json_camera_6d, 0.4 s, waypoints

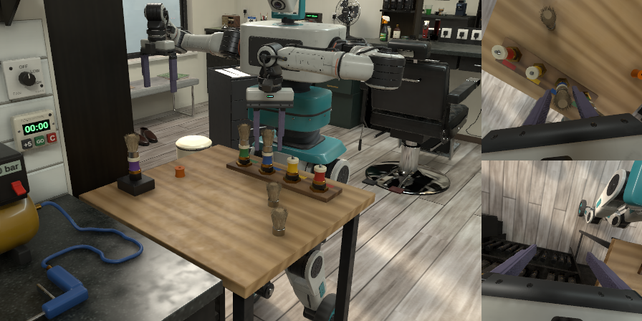R -296 -272 1653, 0 93 37, 80 23 -56, 128. L 80 -43 1306, -1 93 37, -100 -1 0, 54. Base. Camera 542, 0 -93 -37
{"right": {"position": [-0.296, -0.272, 1.653], "rotation": [0.606, -0.294, 0.740, 0.796, 0.226, -0.562], "gripper": 0.128}, "left": {"position": [0.080, -0.043, 1.306], "rotation": [-0.001, 0.372, -0.928, -1.000, -0.005, -0.001], "gripper": 0.054}, "base": [0.000, 0.000, 0.000]}

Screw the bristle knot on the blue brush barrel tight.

{"right": {"position": [-0.296, -0.272, 1.653], "rotation": [0.606, -0.294, 0.740, 0.796, 0.227, -0.562], "gripper": 0.128}, "left": {"position": [0.079, -0.044, 1.307], "rotation": [0.762, 0.243, -0.600, -0.647, 0.280, -0.709], "gripper": 0.054}, "base": [0.000, 0.000, 0.000]}
